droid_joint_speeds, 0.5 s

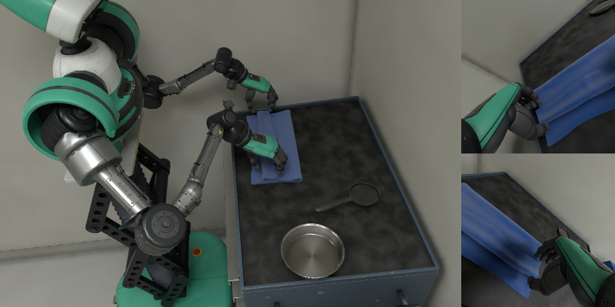R joints 42 41 -64 120 21 -85 67, 432 -83 51, 1 -1 -100, 100 0 1, 42, tips 15 18 124, 21 75 125, 4 75 126, -12 75 121, -28 77 110. L joints 5 16 -12 122 7 -87 19, 443 184 52, 0 1 -100, -100 0 0, 42, tips 15 -18 125, 21 -75 126, 4 -75 126, -12 -75 122, -28 -77 109. Torso joints 414. Camera 398 -898 889, -6 72 -69, 99 -4 -13

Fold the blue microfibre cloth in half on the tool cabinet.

[0.08, -0.01, 0.09, 0.08, 0.12, -0.15, -0.04, 0.56, 0.000, 0.000, 0.000, 0.000, 0.000, 0.000, 0.000, 0.000, 0.000, 0.000, 0.000, 0.000, 0.000, 0.000, 0.000, 0.13, -0.01, 0.02, 0.08, 0.04, -0.21, -0.01, 0.56, 0.000, 0.000, 0.000, 0.000, 0.000, 0.000, 0.000, 0.000, 0.000, 0.000, 0.000, 0.000, 0.000, 0.000, 0.000, 0.000]
